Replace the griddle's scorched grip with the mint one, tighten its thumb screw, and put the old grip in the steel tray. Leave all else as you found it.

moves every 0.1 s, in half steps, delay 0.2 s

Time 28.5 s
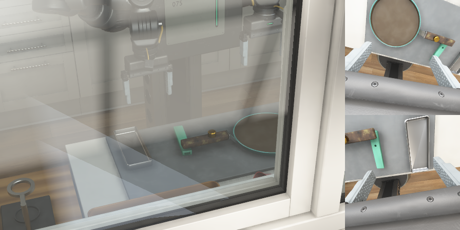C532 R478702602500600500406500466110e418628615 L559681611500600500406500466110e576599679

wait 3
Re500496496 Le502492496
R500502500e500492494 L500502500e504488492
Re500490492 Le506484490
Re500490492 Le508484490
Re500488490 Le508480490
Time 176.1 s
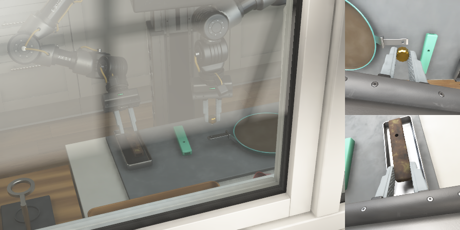C532 R460739614522565427404500472029e381688663 L522722601501600501400501497022e570632629

hold
hold
hold
R500500500
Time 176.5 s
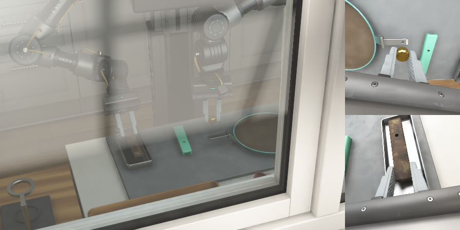C532 R461741614522564427404500472029e382688662 L522722601501600501400501498022e570632629

R500502500
R500504500500502500500
R500506500
R500508498
R498510498
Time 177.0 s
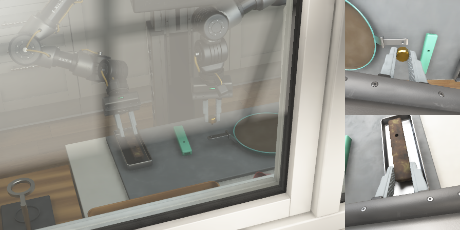C532 R461742614521564427404500472029e382688662 L522722601501600501400501497022e570632629

R498510498
R498510500
R500508500
R500500500
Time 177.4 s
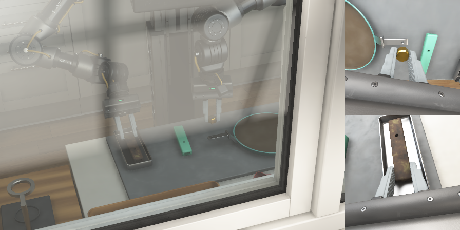C532 R460744613521565427404500472029e382689662 L522722601501600501400501497022e570632629

hold
hold
hold
hold
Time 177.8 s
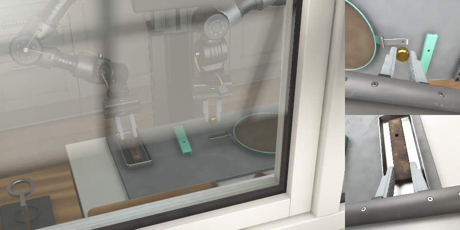C532 R460744613521565427404500472029e382689663 L522722601501600500400501497022e570632629

hold
R500500500500500500515
R500500500498500500511
hold
